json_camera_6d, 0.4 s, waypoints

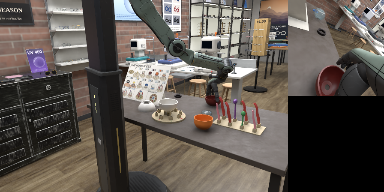R 479 6 1472, 4 96 29, -13 -28 95, 115, tips 20 -16 146, 27 128 148, 5 128 149, -16 128 144. Base. Camera 1314, -4 -96 -29
{"arm": {"position": [0.479, 0.006, 1.472], "rotation": [-0.991, 0.077, -0.113, -0.130, -0.281, 0.951], "gripper": 0.115, "thumb": [0.020, -0.016, 0.146], "index": [0.027, 0.128, 0.148], "middle": [0.005, 0.128, 0.149], "ring": [-0.016, 0.128, 0.144]}, "base": [0.000, 0.000, 0.000]}

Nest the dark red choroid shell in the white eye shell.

{"arm": {"position": [0.480, 0.007, 1.472], "rotation": [-0.991, 0.077, -0.110, -0.128, -0.280, 0.952], "gripper": 0.110, "thumb": [0.020, -0.009, 0.148], "index": [0.027, 0.120, 0.150], "middle": [0.005, 0.118, 0.150], "ring": [-0.016, 0.118, 0.145]}, "base": [0.000, 0.000, 0.001]}
